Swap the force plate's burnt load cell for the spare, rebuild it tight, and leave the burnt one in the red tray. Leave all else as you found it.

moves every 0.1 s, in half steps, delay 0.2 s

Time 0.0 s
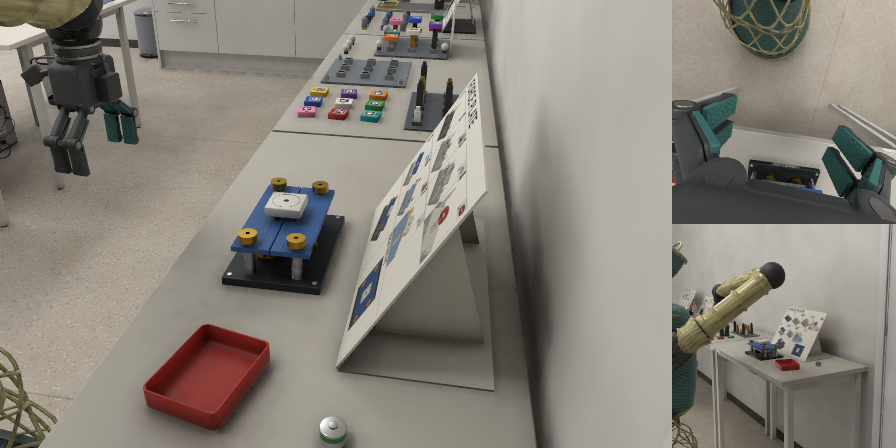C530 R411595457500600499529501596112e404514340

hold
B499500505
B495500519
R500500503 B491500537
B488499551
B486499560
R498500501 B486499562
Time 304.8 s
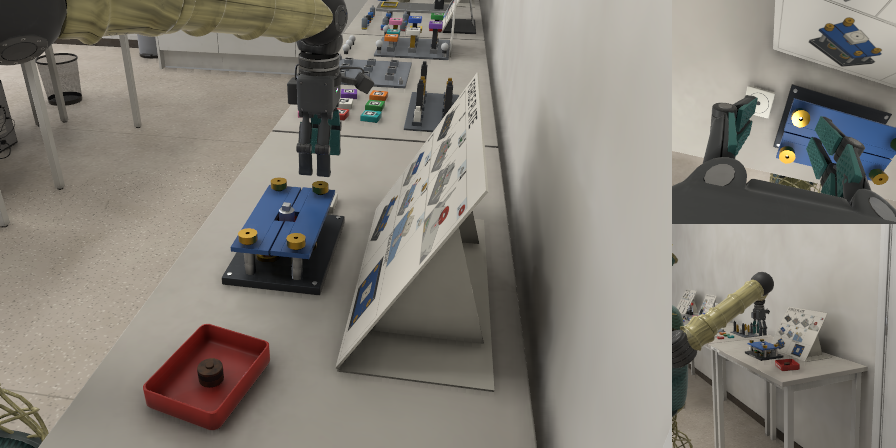C530 R493605482500600501490501401076e425526385

R499516538499406498500
R499524533500406497500
R500530524502406499500
R499536514500406500500
R501542507500414500500e513536502
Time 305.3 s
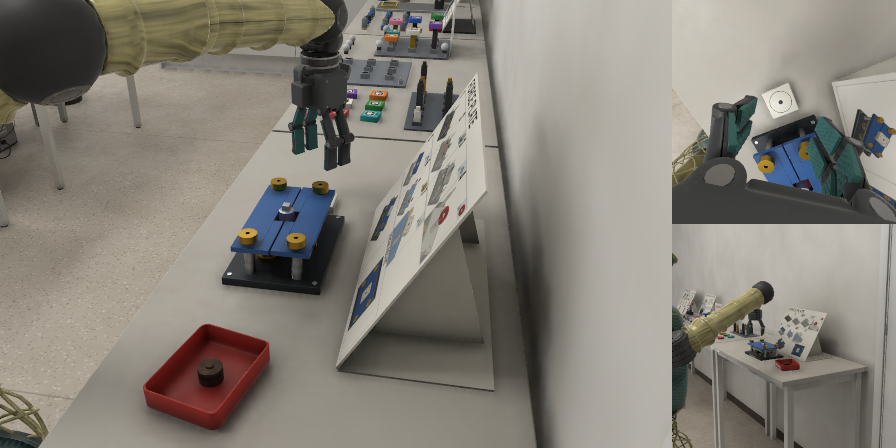C530 R493609493500600500572500430076e430537391

R501552504502446499500
R498558501502480499500
R499540498500496500500
hold
hold
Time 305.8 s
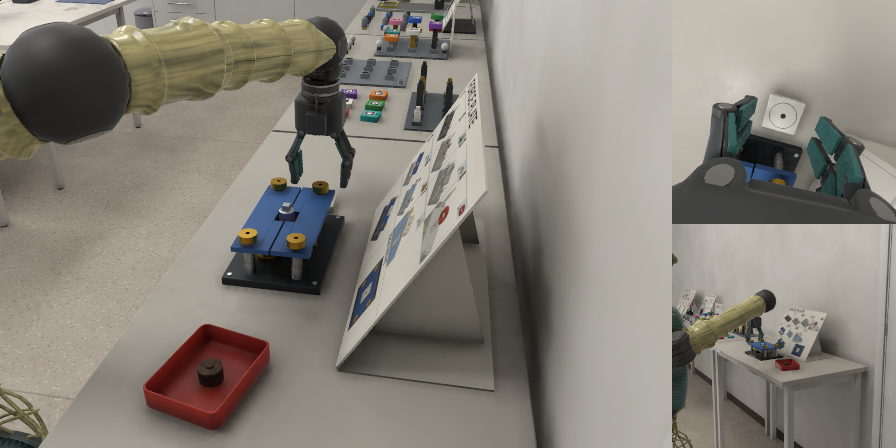C530 R493621495500600501599501484076e434547391

hold
R499518498
R497536500
R497538500
R500528500
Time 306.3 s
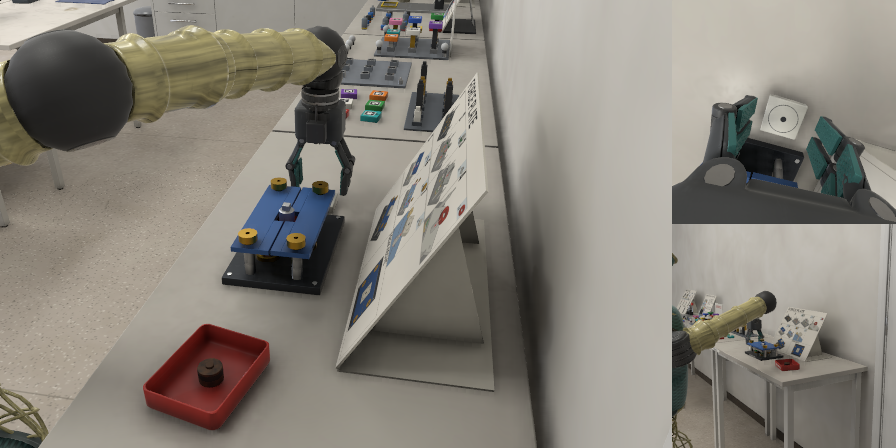C530 R493624495500600501599501484076e435549391

R500514500
hold
hold
R499500498500500500472
hold
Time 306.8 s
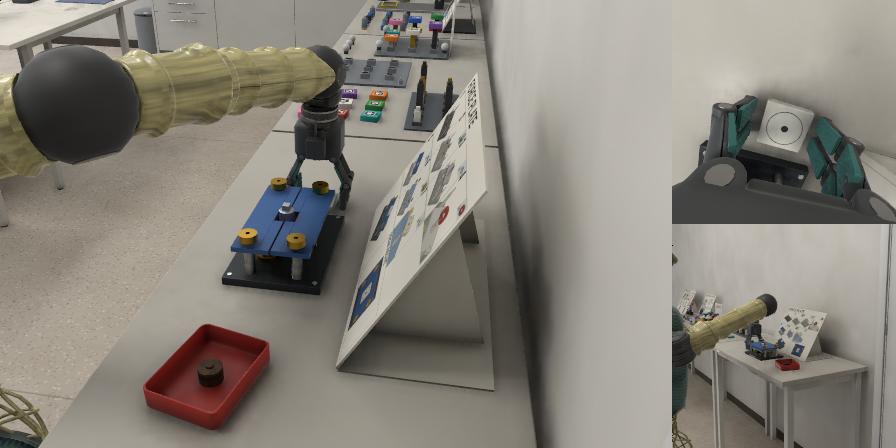C530 R493631495499600501599501484076e435552391

R500500500
hold
hold
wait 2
R500498500500500500490
hold
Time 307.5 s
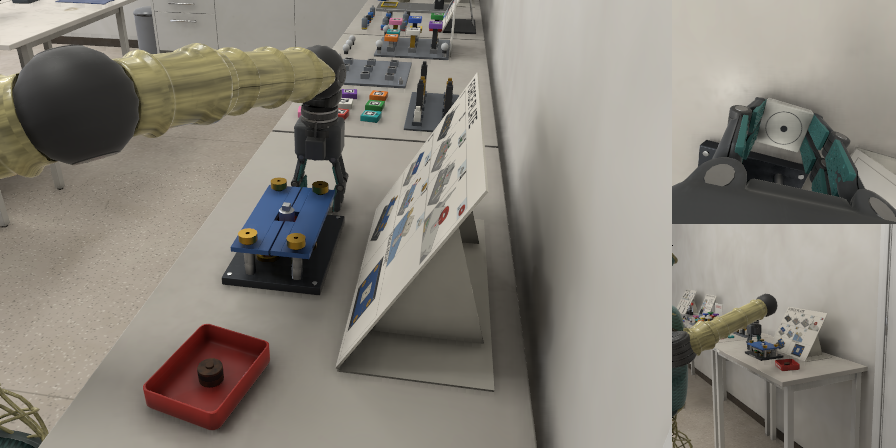C530 R493631495499600501599501484056e435552391

hold
R500500500
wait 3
R500480500
R500458500
R500432500
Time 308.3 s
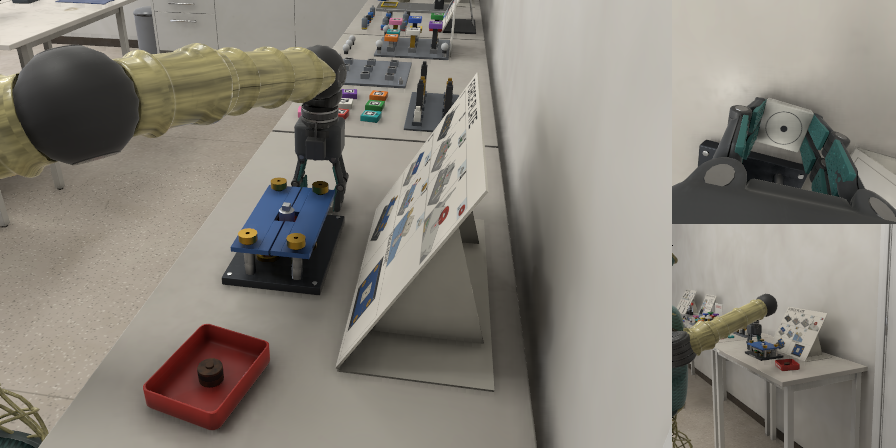C530 R493631495499600501599501484055e435552391

R497416500
R495406491
R492410478
R484438448
R473474417
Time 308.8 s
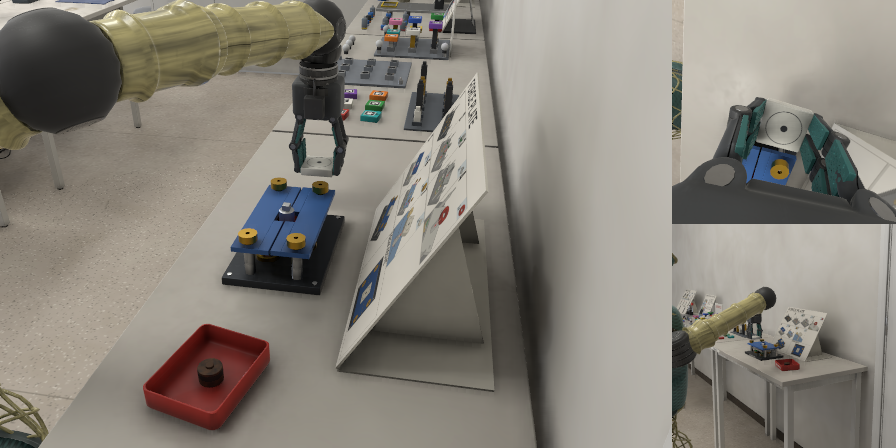C530 R492610493500600501599500484055e433543390

R470492401
R469498400
R469500403498500501500
R471502409
R477508425
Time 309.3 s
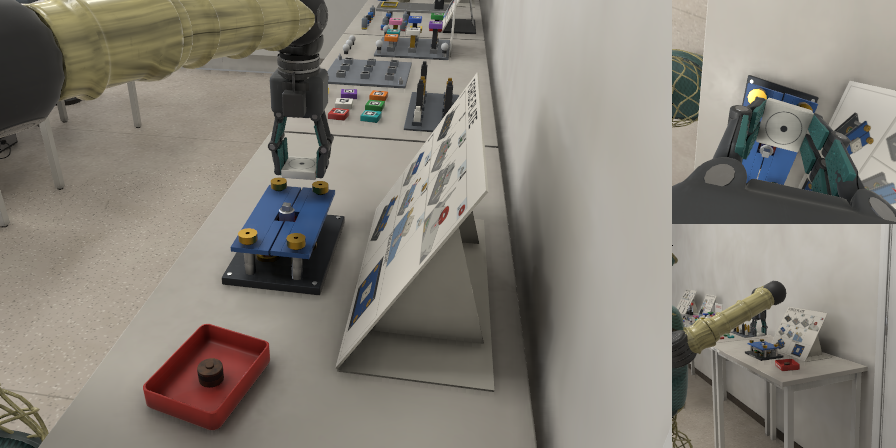C530 R485604470500600501599500484055e429535367

R483512446
R491514471
R496512490
R500512500
R500508503
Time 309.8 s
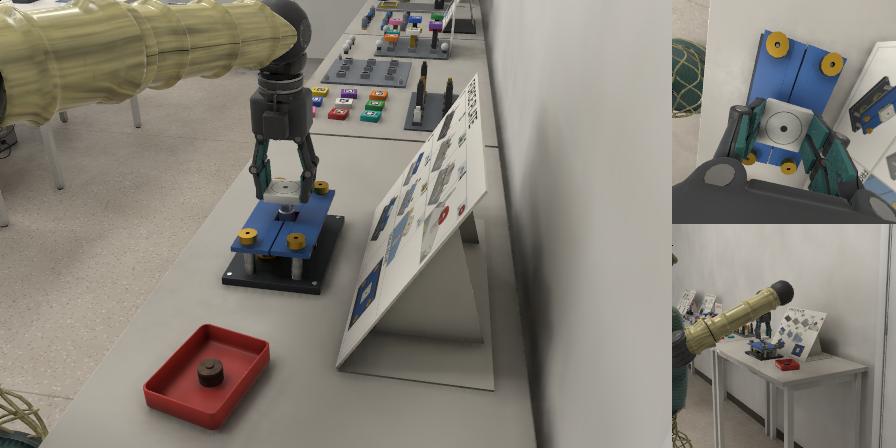C530 R480606455500600501599500484055e425534349

hold
hold
hold
R500502500
R500504500500502500500
R500506500
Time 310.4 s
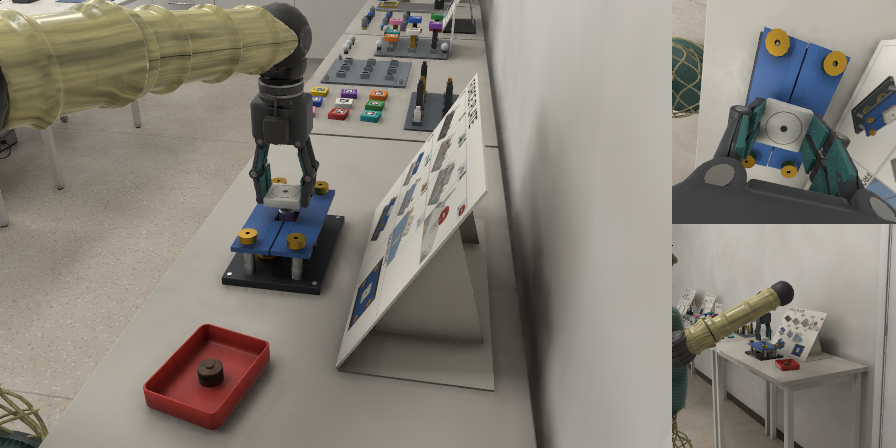C530 R480607455500600501599500484055e425535349

R500508500
R500510500
R500510500
R498510501
R498510501
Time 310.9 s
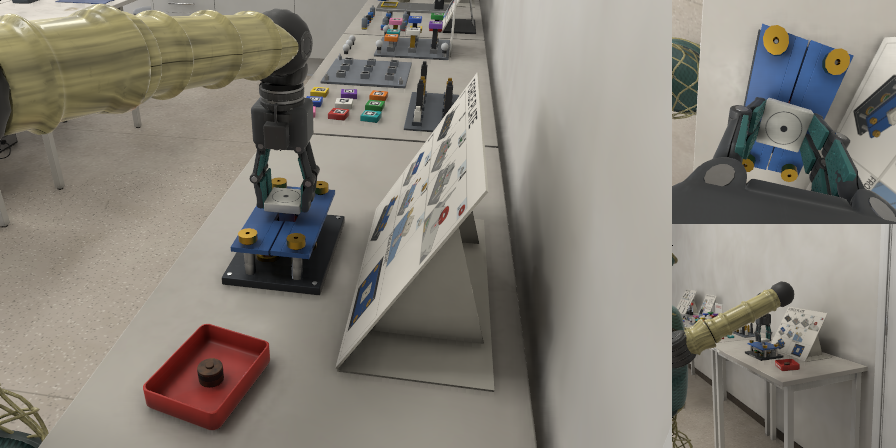C530 R481610455500600501599501483055e426535349

R500510500
R500510500
R500514500
R500518500
R500520500
hold
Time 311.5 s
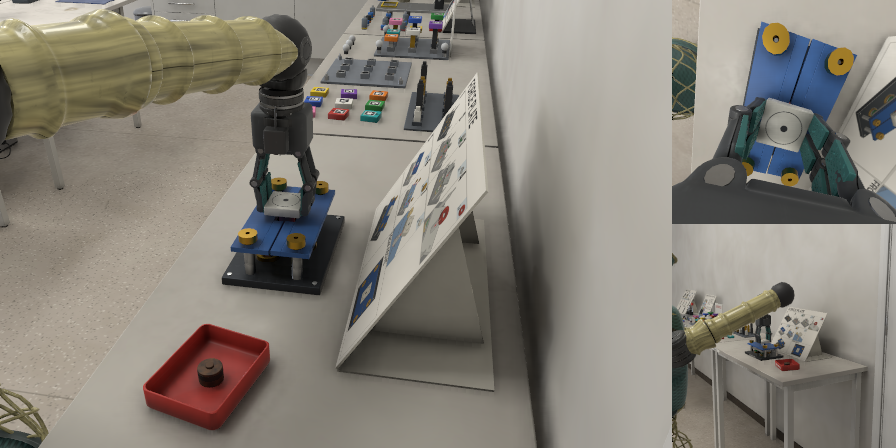C530 R480611455500600501599500483056e426536349

hold
R500512500
R500506500
R500498500
R500492500
hold
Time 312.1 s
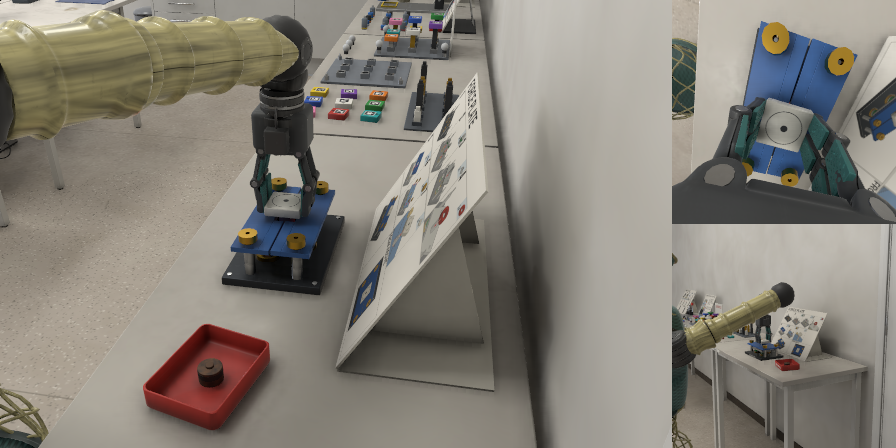C530 R481611455499600501599501483056e426536349

hold
hold
R498500501
R498502501500500500524
R498502501
hold
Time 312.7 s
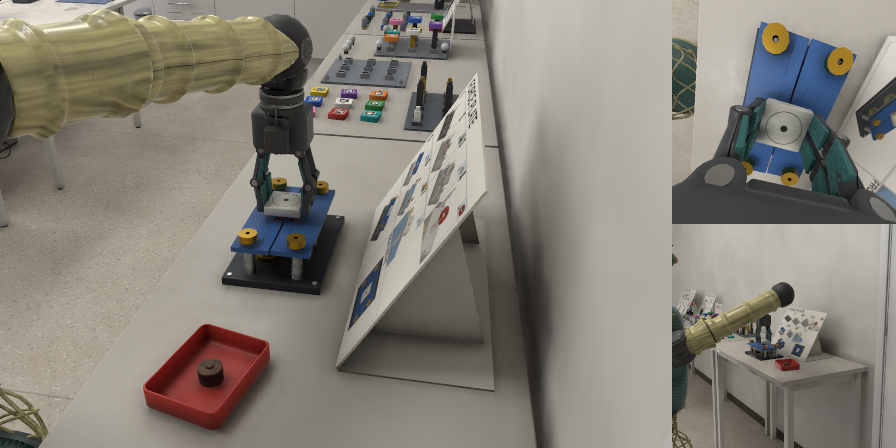C530 R480611455500600501599501483056e426536349

hold
R500498500
R500478500
R500452500
R491430502
R481420503
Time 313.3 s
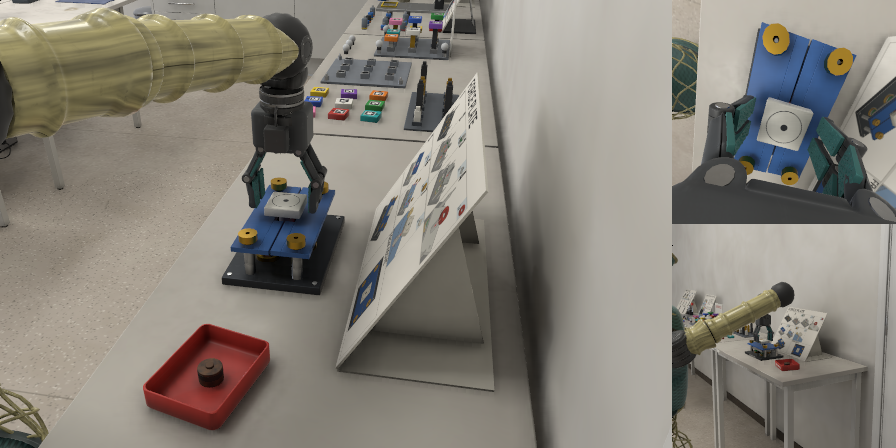C530 R481610455499600501599501483080e426535349

R464416507
R445420510
R431430512
R427442513
R435456511
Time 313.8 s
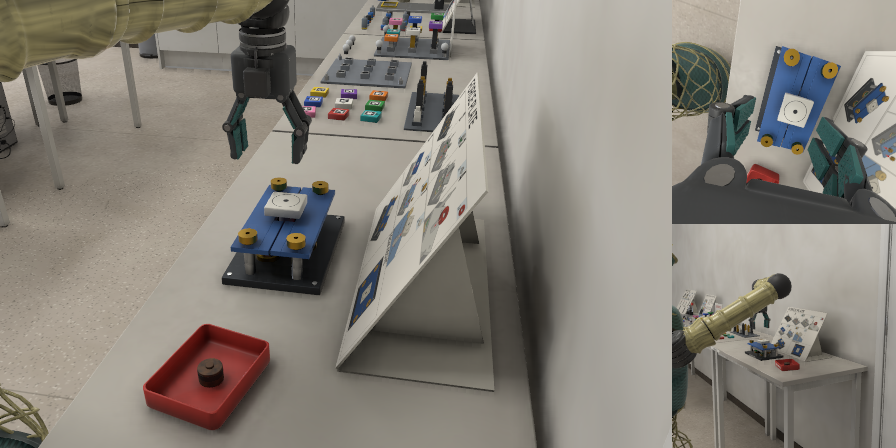C530 R473589456500600501599500483080e420525348

R450468509
R473482505
hold
hold
hold
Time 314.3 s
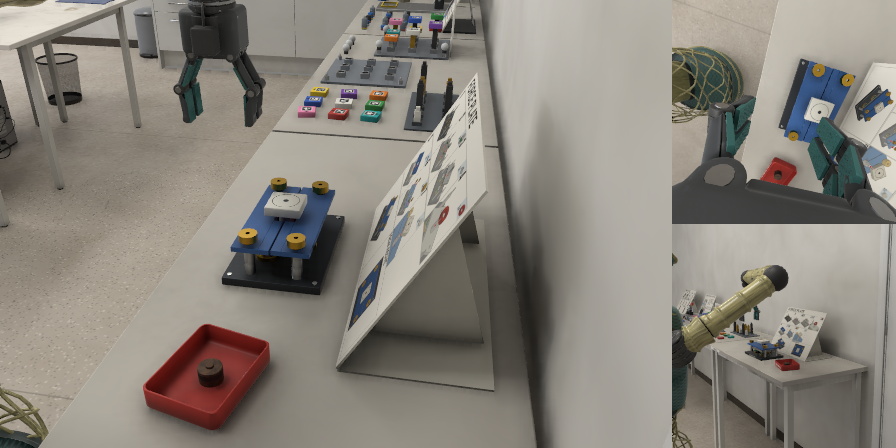C530 R458578459500600501599500483080e415517347

hold
hold
hold
hold
hold
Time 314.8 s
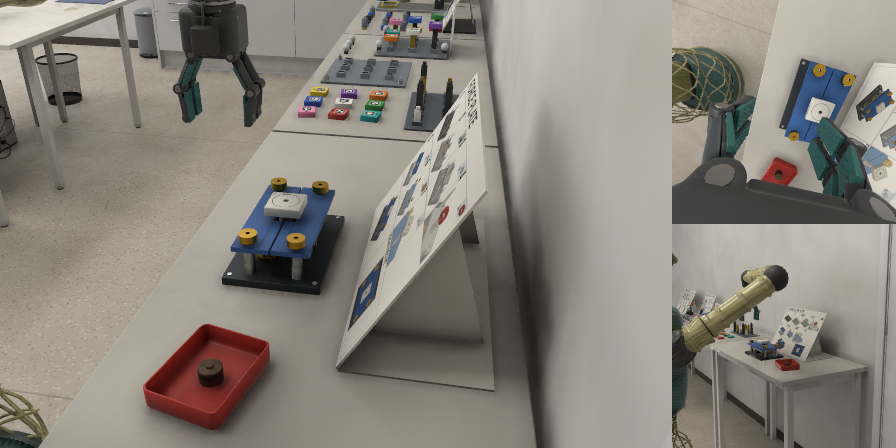C530 R458578459500600501599501483080e415517347

hold
hold
hold
hold
hold
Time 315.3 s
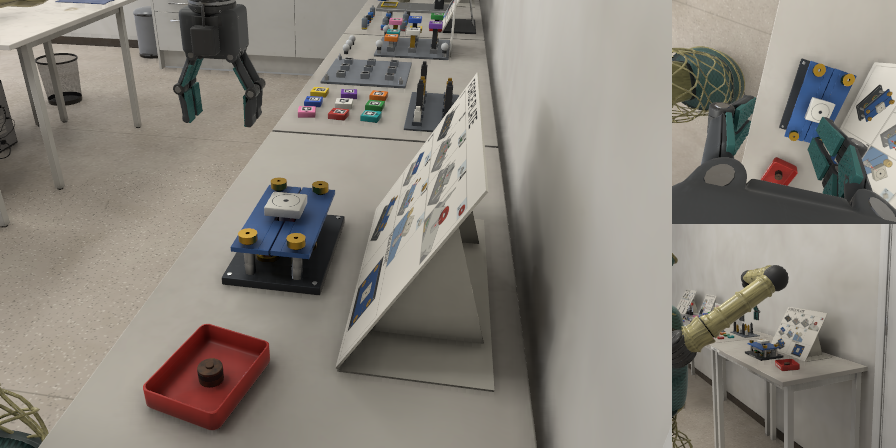C530 R458578459500600501599501483080e415517347

done
